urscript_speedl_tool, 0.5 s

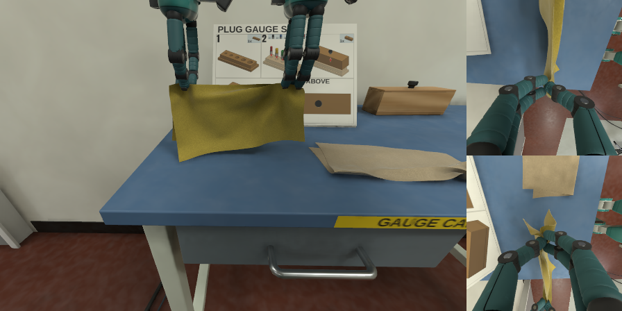R 102 35 341, 0 100 0, -1 0 -100, 0, tips 0 -5 146, 12 7 147, -12 5 146. L -87 38 354, -4 100 1, 0 1 -100, 0, tips 0 9 145, 12 -3 145, -12 -3 147. Base. Head 0 29. Camera 1042, 0 48 88, 100 0 0

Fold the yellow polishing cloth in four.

speedl(in_tool([0.000, 0.000, 0.000, 0.00, 0.00, 0.00]), a=5) # right
rq_move(255) # right
set_thumb([0.000, 0.000, 0.000]) # right
set_index([0.000, 0.000, 0.000]) # right
set_middle([0.000, 0.000, 0.000]) # right
speedl(in_tool([0.000, 0.000, 0.000, 0.00, 0.00, 0.00]), a=5) # left
rq_move(255) # left
set_thumb([0.000, 0.000, 0.000]) # left
set_index([0.000, 0.000, 0.000]) # left
set_middle([0.000, 0.000, 0.000]) # left
set_base([0.000, 0.000, 0.000])
set_head([0.00, 0.00])
